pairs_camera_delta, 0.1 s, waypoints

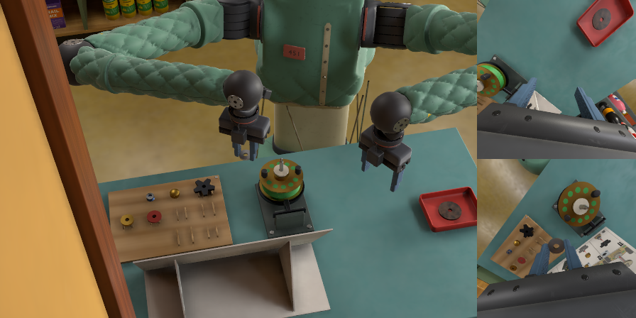R 17 -15 1758, 3 66 75, 93 26 -27, 29. L 330 39 1695, 3 66 75, 68 53 -50, 75. Camera 1514, -4 -66 -75

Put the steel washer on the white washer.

R: position x=+23 y=-10 z=-1 rotation rx=+0.1 ry=+3.0 rz=+2.6 grip=-5 | L: position x=+0 y=+0 z=+0 rotation rx=+0.0 ry=+0.0 rz=+0.0
